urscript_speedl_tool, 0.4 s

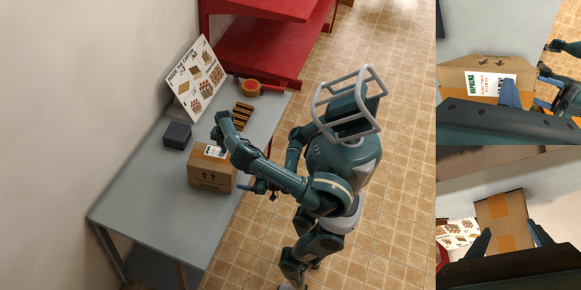R 97 1483 997, -86 34 38, -41 0 -91, 77. L 13 1390 1092, 2 100 -1, 91 -2 -42, 0. Base. Camera 2432, -1 78 63, 100 1 0

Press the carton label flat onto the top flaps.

speedl(in_tool([0.000, 0.000, 0.000, 0.00, 0.00, 0.00]), a=5) # right
rq_move(78) # right
speedl(in_tool([-0.001, -0.051, -0.001, 0.00, 0.00, 0.00]), a=5) # left
rq_move(255) # left
set_base([0.000, 0.000, 0.000])
